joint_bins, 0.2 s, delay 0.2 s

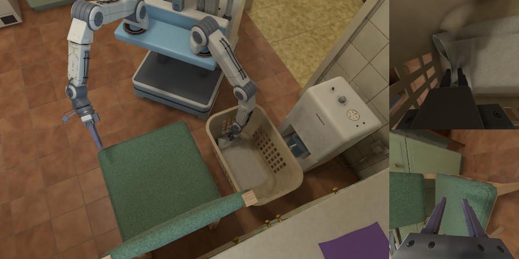R joints 1 52 90 -81 -37 -42, 909 -54 581, 58 58 -57, -40 -40 -82, 40. L joints 66 114 64 0 8 70, 405 464 52, -4 -9 -99, 70 70 -9, 16. Torso joints 351. Camera 1167 431 1606, -42 -12 -90, -36 93 4

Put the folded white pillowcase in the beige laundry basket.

128 128 128 128 128 128 127 126 104 164 125 105 133 51 128
